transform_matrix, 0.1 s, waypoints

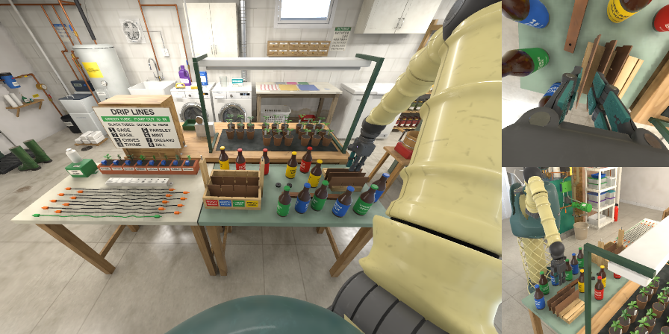R 507 -815 979, 0 1 -100, 90 -45 -1, 22. Base. Camera 128 -39 1515, 70 -34 -62, -44 -90 0
matrix: 0.446 0.895 -0.004 0.507 0.895 -0.446 0.005 -0.815 0.003 -0.006 -1.000 0.979; gripper: 0.022
base: 0.000 0.000 0.000

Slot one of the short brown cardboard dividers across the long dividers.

matrix: 0.446 0.895 0.000 0.505 0.895 -0.446 0.000 -0.840 0.000 0.000 -1.000 0.927
base: 0.000 0.000 -0.001
